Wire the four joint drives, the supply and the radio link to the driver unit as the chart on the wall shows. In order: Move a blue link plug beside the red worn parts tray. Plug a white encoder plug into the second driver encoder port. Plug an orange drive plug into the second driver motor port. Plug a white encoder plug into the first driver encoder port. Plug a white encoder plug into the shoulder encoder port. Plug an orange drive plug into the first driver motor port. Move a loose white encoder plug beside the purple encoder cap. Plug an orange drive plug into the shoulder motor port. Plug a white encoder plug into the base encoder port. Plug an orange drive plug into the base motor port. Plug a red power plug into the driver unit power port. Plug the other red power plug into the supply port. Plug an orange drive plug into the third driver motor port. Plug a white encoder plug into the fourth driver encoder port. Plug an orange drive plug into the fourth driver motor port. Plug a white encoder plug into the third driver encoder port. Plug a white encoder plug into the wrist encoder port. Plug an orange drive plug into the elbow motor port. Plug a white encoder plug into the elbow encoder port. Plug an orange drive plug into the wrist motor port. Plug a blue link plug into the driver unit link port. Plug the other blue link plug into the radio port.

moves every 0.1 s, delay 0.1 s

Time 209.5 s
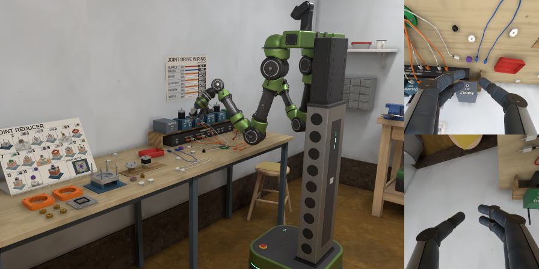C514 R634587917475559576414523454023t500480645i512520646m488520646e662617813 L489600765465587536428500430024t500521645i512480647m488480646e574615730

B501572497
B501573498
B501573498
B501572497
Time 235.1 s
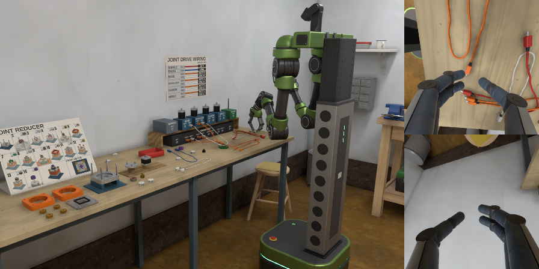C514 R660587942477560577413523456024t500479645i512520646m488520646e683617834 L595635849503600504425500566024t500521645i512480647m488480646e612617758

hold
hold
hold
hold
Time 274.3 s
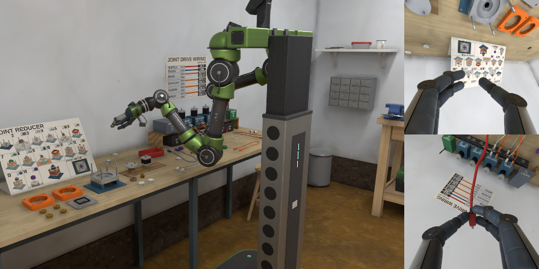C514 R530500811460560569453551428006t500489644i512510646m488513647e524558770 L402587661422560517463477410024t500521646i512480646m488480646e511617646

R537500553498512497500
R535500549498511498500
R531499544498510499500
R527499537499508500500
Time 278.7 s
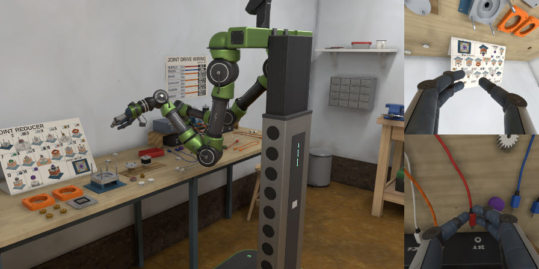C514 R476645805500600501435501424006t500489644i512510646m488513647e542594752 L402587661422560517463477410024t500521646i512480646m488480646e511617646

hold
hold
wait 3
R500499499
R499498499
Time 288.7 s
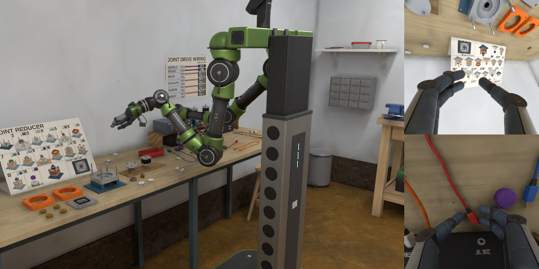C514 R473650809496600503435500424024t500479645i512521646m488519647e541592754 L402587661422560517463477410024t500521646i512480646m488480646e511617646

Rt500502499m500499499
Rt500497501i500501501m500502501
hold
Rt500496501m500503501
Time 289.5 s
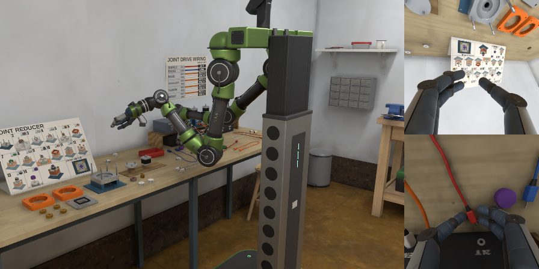C514 R473650809496600503435500424020t500481645i512518646m488518646e541592754 L402587660422560517463477410024t500521646i512480646m488480646e511617646

hold
R502502500500496500500
R502501500500492500500
R503501500500488500500
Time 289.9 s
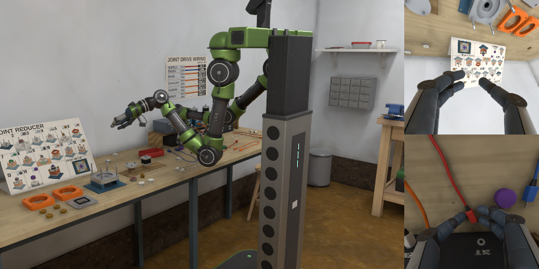C514 R473650809496600503436500423020t500481645i512518646m488519646e541592754 L402587661422560517463477410024t500521646i512480646m488480646e511617646

R504500499500485500500
R504500499500483500500i500500501
R504501499500484500500t500501500m500499500
R504502500501490500500i500499500
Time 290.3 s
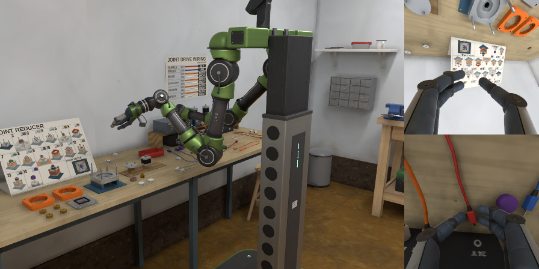C514 R474650809495600502450499413022t500480645i512519646m488519646e544596752 L402587661422560517463477410024t500521646i512480646m488480646e511617646

R504503499501495500500t500498500i500501500m500501500
Rt500498501
Ri500502501
Rt500498501
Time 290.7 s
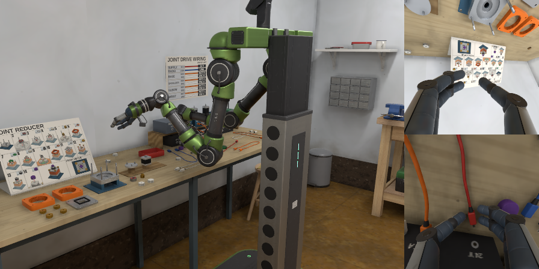C514 R474650809495600502458500409021t500480645i512518645m488519646e546597751 L402587660422560517463477410024t500521646i512480646m488480646e511617646

Ri500503502
Rt500497501
Rt500502501i500499502m500496501
Rt500504500i500497501m500496500
R502503500t500505500i500496500m500495500
Rt500505500i500495500m500494500
Rt500505500
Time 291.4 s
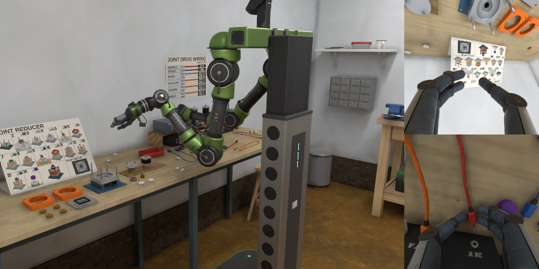C514 R474650809495600502458500409017t500483645i512518646m488516647e546597751 L402587660422560517463477410024t500521646i512480646m488480646e511617646

Rt500505500m500495500
Rt500500499i500496500m500499499
Rt500499500i500495500
hold
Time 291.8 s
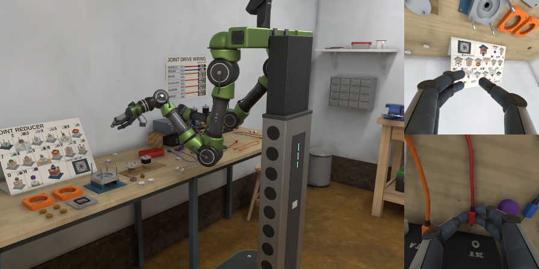C514 R475650810495600503458500409010t500486646i512514646m488513647e546597751 L402587661422560517463477410024t500521646i512480646m488480646e511617646

hold
Rt500501500i500501500
Rt500505498i500498499m500497499
Rt500508497i500496498m500495498
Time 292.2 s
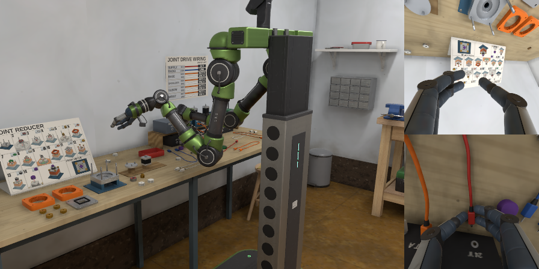C514 R474650809495600502458500409011t500485646i512512646m488513646e546597751 L402587660422560517463477410024t500521646i512480646m488480646e511617646

Rt500508497i500494498m500494498
hold
Rt500506498
hold
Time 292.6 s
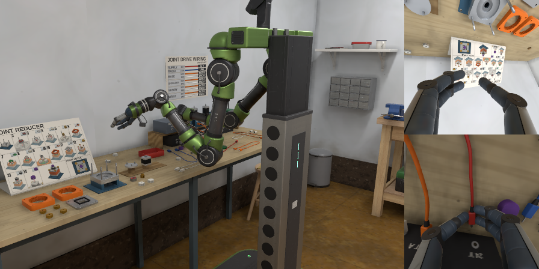C514 R475650809495600502458500409008t500487645i512512646m488512646e546597751 L402587660422560517463477410024t500521646i512480646m488480646e511617646

hold
R502498499499504499500t500510496i500491497m500491497
R502494498499508499500t500512495i500490497m500490496
R500488494499514498500t500513494
R499485490498517498500t500511495i500492497m500492497
R497488488498516498500t500508497i500493498m500493498
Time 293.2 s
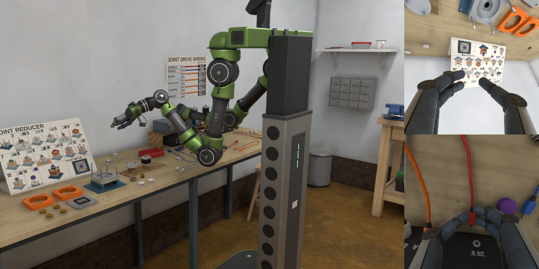C514 R475649809497600502450500413007t500488644i512511646m488512646e545596752 L402587661422560517463477410024t500521646i512480646m488480646e511617646

R497493489499513498500
R498498493499508498500
hold
hold
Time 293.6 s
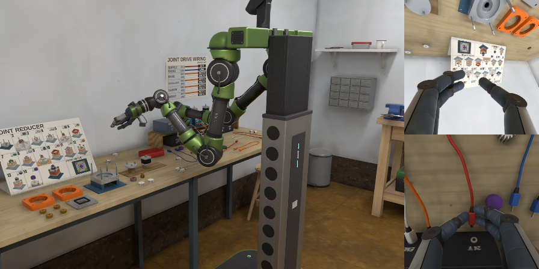C514 R473646805499600501436500423007t500488644i512512646m488512646e540592752 L402587661422560517463477410024t500521646i512480646m488480646e511617646

hold
R498499501501499501500
R495499504502498502500
R492499507502497504500
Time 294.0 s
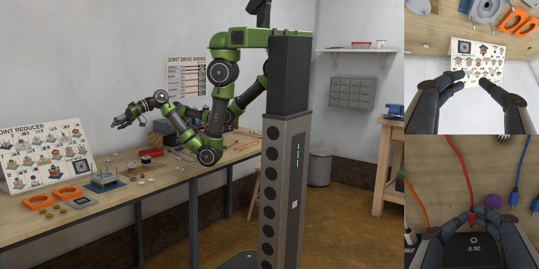C514 R473646805500600500436500423007t500488644i512511646m488512646e540592753 L402587661422560517463477410024t500521646i512480646m488480646e511617646

R490499509503497505500
R490499509503497504500
R492499508503498504500
R494499506
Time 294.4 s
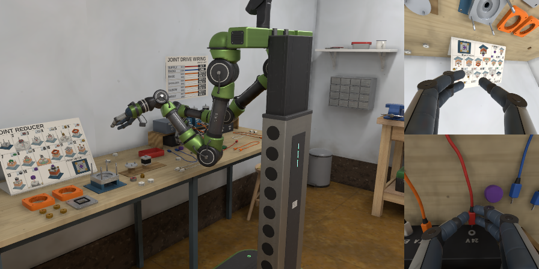C514 R469646808495600503439500421007t500488644i512511646m488512646e539591753 L402587661422560517463477410024t500521646i512480646m488480646e511617646

R496500504501499502500
R497499504501499501500
R498499503502500502500
hold
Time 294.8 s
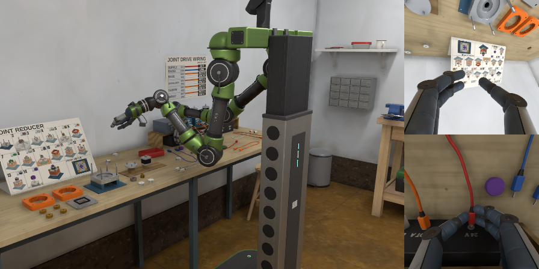C514 R467646810493600505440500420007t500488644i512512646m488512646e538590754 L402587661422560517463477410024t500521646i512480646m488480646e511617646

R499498501t500510496i500491497m500491497
Rt500512495i500490496m500490496
Rt500513494i500489495m500489495
hold
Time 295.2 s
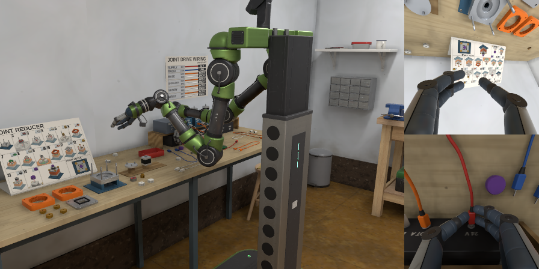C514 R467646810491599506440500420007t500488644i512511646m488512647e538590754 L402587660422560517463477410024t500521646i512480646m488480646e511617646

hold
R500498501
R500498502501500502500t500514494m500488495
R499498503502500504500
R497497504504500505500i500489495
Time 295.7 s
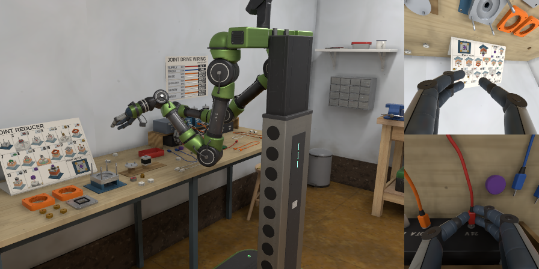C514 R467646810491599506440500420006t500488644i512511646m488512646e539590754 L402587661422560517463477410024t500521646i512480646m488480646e511617646

R496497505504500505500
R495496506503500504500
R494496506
R493496507
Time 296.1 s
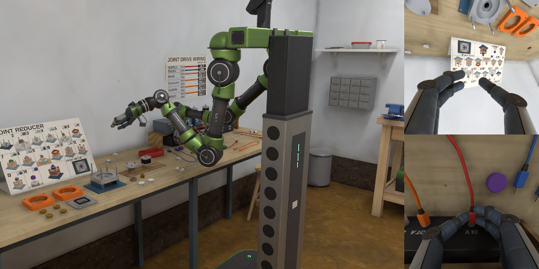C514 R466646811487599509440500420006t500488644i512512646m488512647e540592753 L402587660422560517463477410024t500521646i512480646m488480646e511617646

R494496507
hold
R496497504
R497498503
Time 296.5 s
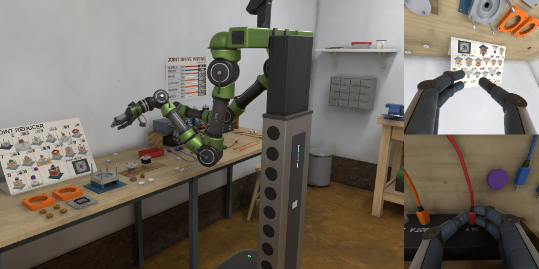C514 R465646812487599510440500420006t500489644i512512646m488512647e539591753 L402587660422560517463477410024t500521646i512480646m488480646e511617646

R499498502
R500499500
R502500499
R502500498501500501500
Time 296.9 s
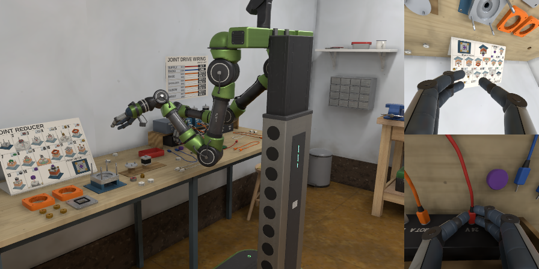C514 R465646812486599510440500420006t500488644i512511645m488512647e540592753 L402587661422560517463477410024t500521646i512480646m488480646e511617646

R502500498
hold
Rt500513494i500489496m500488495
Rt500510496i500492497m500491496
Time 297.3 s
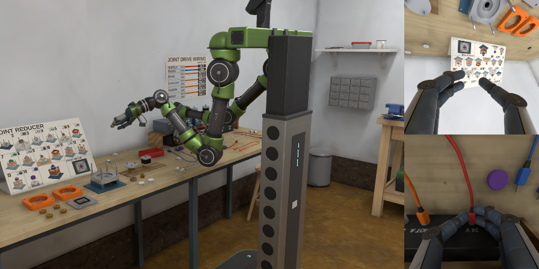C514 R466646811485598511440500420006t500488644i512511645m488512647e541593752 L402587661422560517463477410024t500521646i512480646m488480646e511617646

Rt500511495i500491497m500490496
hold
Rt500505498i500496499m500496498
Rt500496500i500504500m500503499
Rt500491501i500508501m500508500
Rt500491501i500509501m500508500
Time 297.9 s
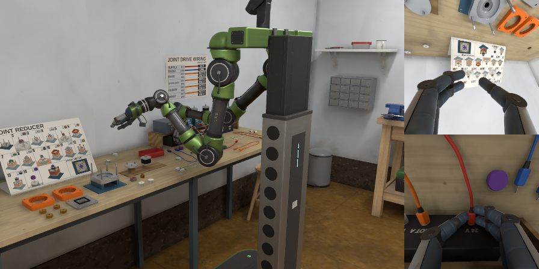C514 R466646811485598511440500420010t500486644i512513646m488513646e541593752 L402587661422560517463477410024t500521646i512480646m488480646e511617646

hold
Rt500498500
Ri500501500m500501500
R502496499
R506487496
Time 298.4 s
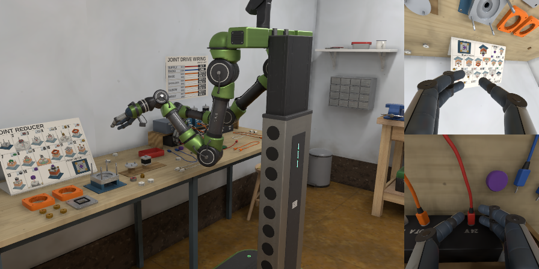C514 R466646811485598511440500420025t500479645i512520647m488520646e541593752 L402587661422560517463477410024t500521646i512480646m488480646e511617646

R511475491501500501500
R517463485504502502500
R524456479507504503500
R529452477509505504500
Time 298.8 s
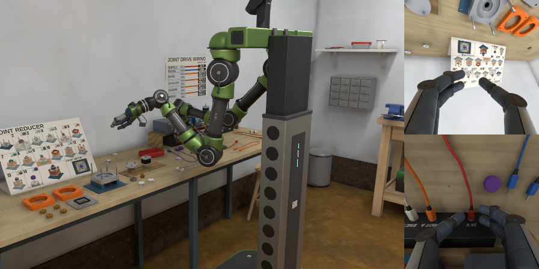C514 R469639808484598513439500421024t500479645i512520647m488520646e544596750 L402587661422560517463477410024t500521646i512480646m488480646e511617646

R534452479510505504500
R540456488510505504500
R546461498510505503500
R551466508509505503500
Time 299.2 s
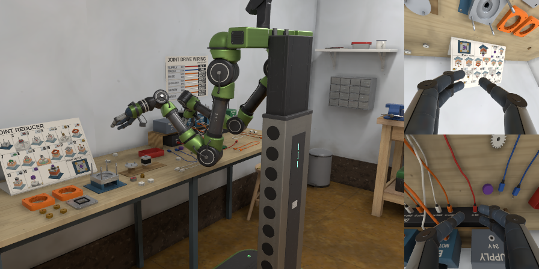C514 R480622801480595525435506425024t500479645i512520647m488520646e553604743 L402587660422560517463477410024t500521646i512480646m488480646e511617646

R553471516510505504500
R555476522510505504500
R554480526510505504500
R554481527510505503500
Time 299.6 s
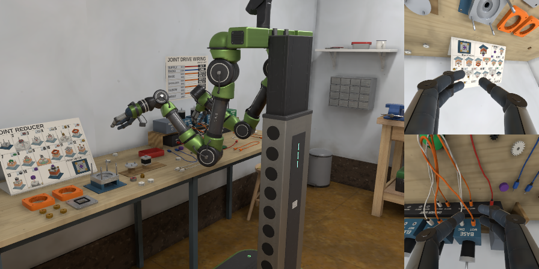C514 R498610806477590538430512430024t500479645i512520647m488520646e564610740 L402587661422560517463477410024t500521646i512480646m488480646e511617646

R553482528510505504500
R553482527510505504500
R554483527510506504500
R553482527511506504500
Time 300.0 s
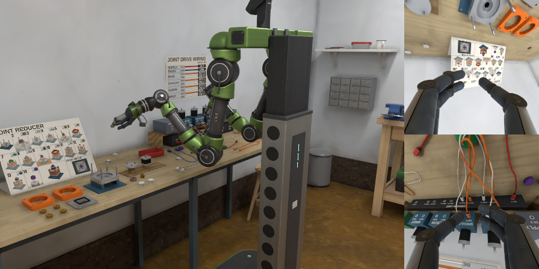C514 R517604816475583550425516436024t500479645i512520647m488520646e574614739 L402587661422560517463477410024t500521646i512480646m488480646e511617646

R553482527511505504500
R553482527511505504500
R553483527510505504500
R553483527510505504500
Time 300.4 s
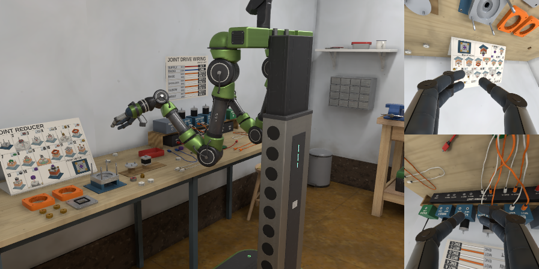C514 R537597827474575561420520443024t500479645i512520647m488520646e584616737 L402587661422560517463477410024t500521646i512480646m488480646e511617646

R553482527511506504500
R552482526511506504500
R549483525510505504500
R541486521507503502500
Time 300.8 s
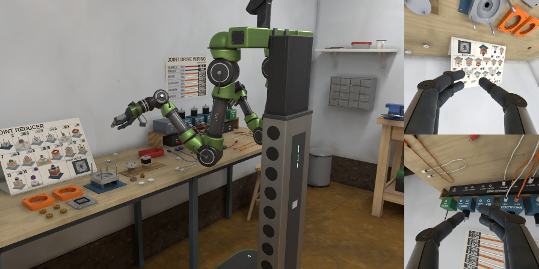C514 R556591837475565572416522451024t500479645i512520647m488520646e590617736 L402587661422560517463477410024t500521646i512480646m488480646e511617646

R531489515504502501500
R518493508
hold
hold
